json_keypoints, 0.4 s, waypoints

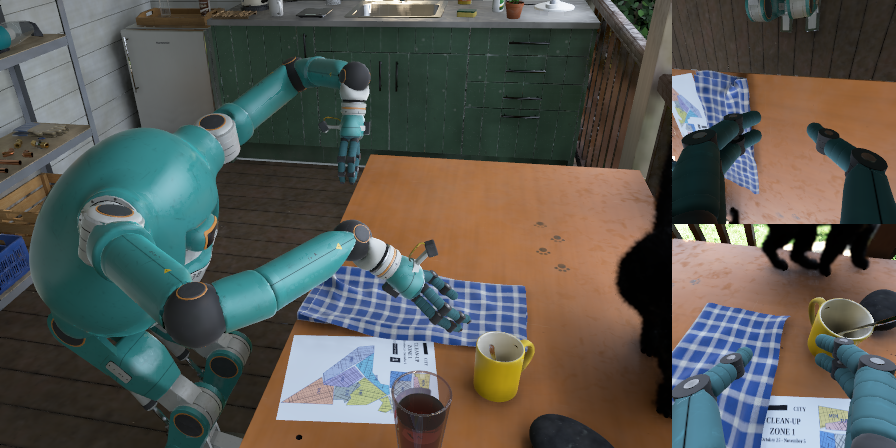R 720 -150 109, 77 14 -62, 22 -97 5, 69, tips 0 -44 146, 12 42 147, -12 43 146. L 442 237 171, 0 -35 -94, 1 94 -35, 50, tips 0 34 146, 12 -33 147, -12 -33 147. Camera 736 -1013 783, -22 83 -50, 97 24 -4
{"right": {"points": [627.5, -167.1, 183.0, 710.4, -106.5, 106.4, 730.3, -193.3, 111.3], "thumb": [0.0, -43.8, 145.6], "index": [11.5, 42.2, 146.7], "middle": [-11.5, 42.7, 146.5]}, "left": {"points": [441.2, 278.5, 283.0, 442.0, 269.3, 158.4, 441.6, 203.8, 182.8], "thumb": [0.0, 34.1, 145.7], "index": [11.5, -32.9, 146.8], "middle": [-11.5, -32.7, 146.6]}}

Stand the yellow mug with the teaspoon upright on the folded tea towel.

{"right": {"points": [630.1, -209.6, 173.0, 715.8, -137.0, 105.8, 740.0, -238.6, 108.1], "thumb": [0.0, -51.5, 145.6], "index": [11.5, 50.4, 146.8], "middle": [-11.5, 51.6, 146.5]}, "left": {"points": [441.3, 278.6, 283.0, 442.0, 269.6, 158.3, 441.6, 203.9, 182.7], "thumb": [0.0, 34.4, 145.7], "index": [11.5, -33.3, 146.8], "middle": [-11.5, -33.1, 146.6]}}
